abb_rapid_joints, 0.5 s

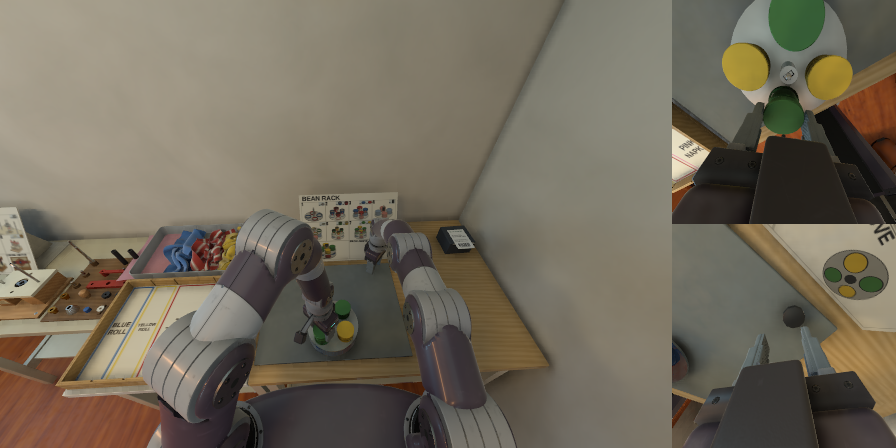R joints -2 73 10 45 0 51 -50, 608 -172 67, 0 0 -100, 79 -62 0, 48. L joints -30 26 31 111 0 11 -14, 333 33 123, 0 0 -100, -69 -73 0, 55. Torso joints 803. Base. Camera 26 -3 864, 72 -2 -69, -3 -100 0
T_ROB_R: MoveAbsJ [-1.7,73.3,10.3,45.5,0.2,50.7,-50.4], vmax, fine, tool0;
T_ROB_R: g_MoveTo 47.7;
T_ROB_L: MoveAbsJ [-29.8,26.3,31.2,110.7,0.0,11.5,-13.7], vmax, fine, tool0;
T_ROB_L: g_MoveTo 54.8;
Set_torso [803.4];
Set_base [0.0,0.0,0.0];

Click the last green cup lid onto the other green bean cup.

T_ROB_R: MoveAbsJ [-1.8,73.8,10.0,45.0,0.2,51.0,-50.3], vmax, fine, tool0;
T_ROB_L: MoveAbsJ [-31.3,24.9,32.4,112.9,-0.1,9.5,-12.1], vmax, fine, tool0;
T_ROB_L: g_MoveTo 44.6;
Set_base [13.1,0.0,0.0];
